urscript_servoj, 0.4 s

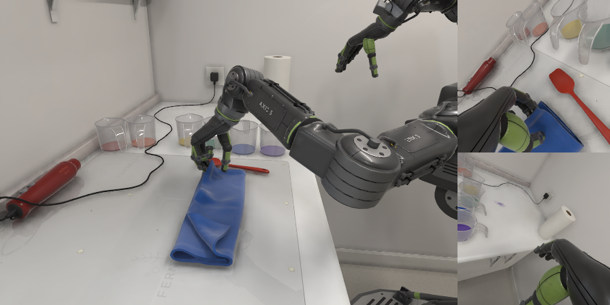R joints 144 9 -93 99 -73 87 -91, 355 62 1135, 0 0 -100, 100 0 0, 96, tips 15 -12 123, 21 106 124, 4 106 125, -13 107 122, -28 104 102. L joints 77 92 -61 99 75 -84 37, 398 551 947, -13 -6 -99, -85 -51 15, 28, tips 15 -25 125, 24 -69 126, 6 -67 125, -10 -41 62, -21 -39 58. Torso joints 308. Camera -162 945 1281, 72 -56 -40, -61 -79 0
servoj([2.5155, 0.1559, -1.6217, 1.7238, -1.2795, 1.5227, -1.5882]) # right
rq_move(0) # right
set_thumb([0.015, -0.012, 0.123]) # right
set_index([0.021, 0.106, 0.124]) # right
set_middle([0.004, 0.106, 0.125]) # right
set_ring([-0.013, 0.107, 0.122]) # right
set_little([-0.028, 0.104, 0.102]) # right
servoj([1.3503, 1.6144, -1.0657, 1.7335, 1.3106, -1.4595, 0.6432]) # left
rq_move(181) # left
set_thumb([0.015, -0.025, 0.125]) # left
set_index([0.024, -0.069, 0.126]) # left
set_middle([0.006, -0.067, 0.125]) # left
set_ring([-0.010, -0.041, 0.062]) # left
set_little([-0.021, -0.039, 0.058]) # left
set_torso([0.308])

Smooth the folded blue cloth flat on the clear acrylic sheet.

servoj([1.3421, 1.6451, -1.0733, 1.7812, 1.2686, -1.3917, 0.6739]) # left
rq_move(148) # left
set_thumb([0.015, -0.019, 0.124]) # left
set_index([0.024, -0.074, 0.125]) # left
set_middle([0.006, -0.075, 0.125]) # left
set_ring([-0.010, -0.041, 0.065]) # left
set_little([-0.021, -0.039, 0.060]) # left
